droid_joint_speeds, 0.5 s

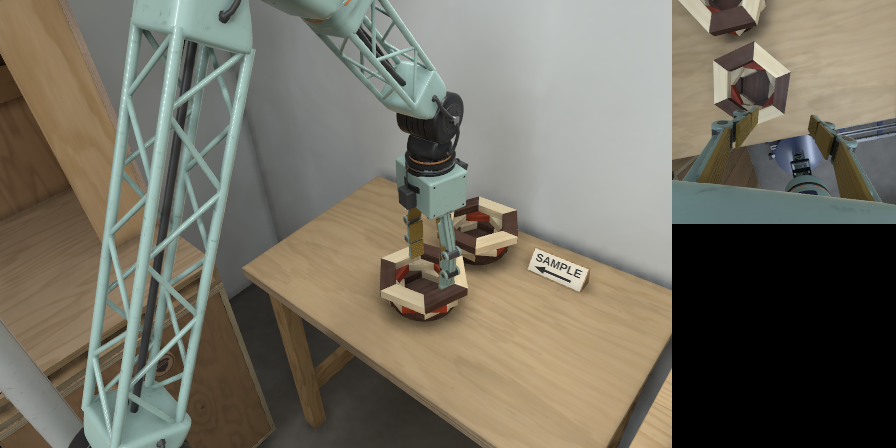R joints 0 25 116 0 40 20, 674 5 223, 0 0 -100, -34 -94 0, 100. Torso joints 155. Base. Camera 44 -459 927, 52 62 -60, 70 -71 -13

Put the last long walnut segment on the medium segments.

done
